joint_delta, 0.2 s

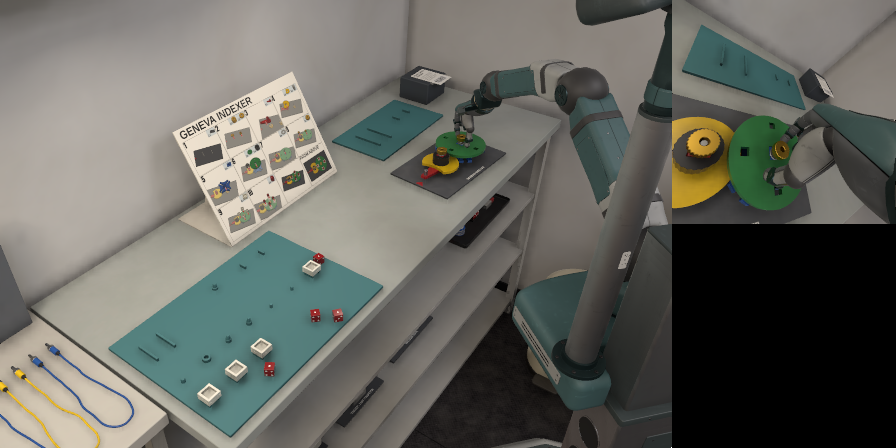R joints -2 49 69 25 0, 784 45 72, 0 0 -100, 100 4 0, 29, tips 15 16 124, 16 76 125, 6 44 74. Torso joints 592. Base. Camera -690 740 960, 78 -17 -60, -22 -98 -1

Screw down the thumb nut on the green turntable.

R510486524495501500t500499500i500500500m500500500 B500500500
